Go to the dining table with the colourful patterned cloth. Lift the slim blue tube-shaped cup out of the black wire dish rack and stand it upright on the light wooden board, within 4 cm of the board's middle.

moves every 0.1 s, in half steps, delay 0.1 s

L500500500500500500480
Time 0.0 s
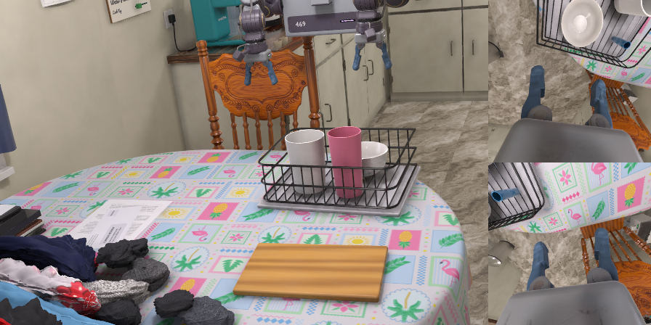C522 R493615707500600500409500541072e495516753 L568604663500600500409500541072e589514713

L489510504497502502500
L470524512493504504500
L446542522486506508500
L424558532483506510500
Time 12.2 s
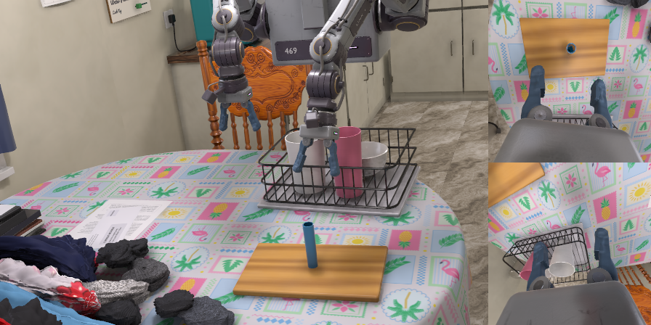C522 R477615605500600500409500542072e479516651 L515628554478591466416500554072e562534597

hold
hold
hold
hold
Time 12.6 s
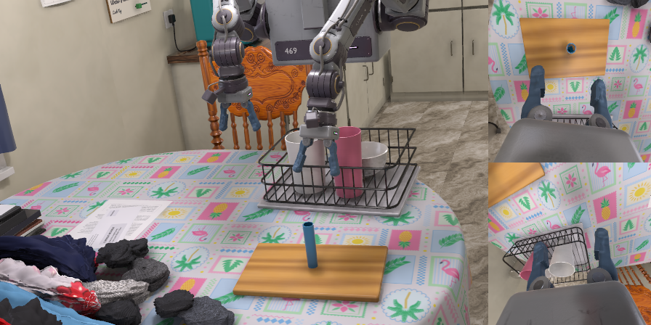C522 R477615605500600500409500542072e479516651 L515628554478591466416500554072e562534597

hold
hold
hold
hold
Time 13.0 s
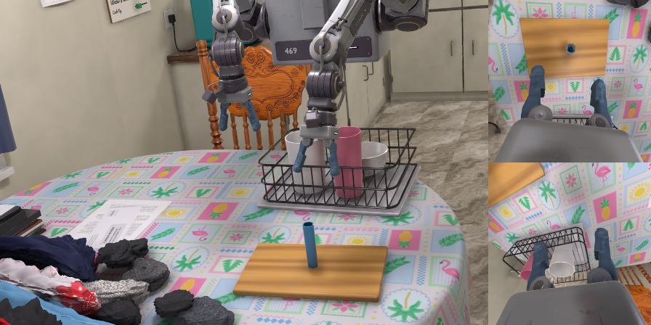C522 R477615605500600500409500542072e479516651 L515628554478591466416500554072e562534597

done
